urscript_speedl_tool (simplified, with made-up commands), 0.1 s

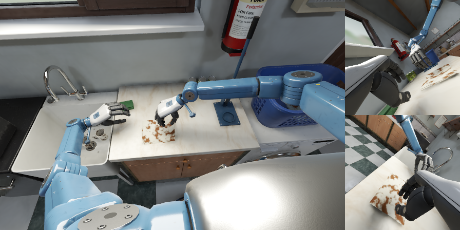R -28 810 497, 0 100 0, -100 0 -9, 30, tips 21 41 176, 30 92 178, 6 92 178, -18 93 172, -39 95 155. L -298 814 542, 74 58 34, -52 82 -25, 44, tips 21 -34 177, 30 -99 178, 6 -99 178, -18 -100 173, -39 -103 155. Camera 1791, 0 82 57, 100 0 0

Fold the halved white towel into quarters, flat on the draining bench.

right: speedl(in_tool([0.066, 0.159, 0.013, 0.00, 0.00, 0.00]), a=5)
right: rq_move(199)
right: set_thumb([0.000, 0.000, 0.000])
right: set_index([0.000, 0.000, 0.000])
right: set_middle([0.000, 0.000, 0.000])
right: set_ring([0.000, 0.000, 0.000])
right: set_little([0.000, 0.000, 0.000])
left: speedl(in_tool([0.000, 0.000, 0.001, 0.00, 0.00, 0.00]), a=5)
left: rq_move(172)
left: set_thumb([0.000, 0.000, 0.000])
left: set_index([0.000, 0.000, 0.000])
left: set_middle([0.000, 0.000, 0.000])
left: set_ring([0.000, 0.000, 0.000])
left: set_little([0.000, 0.000, 0.000])
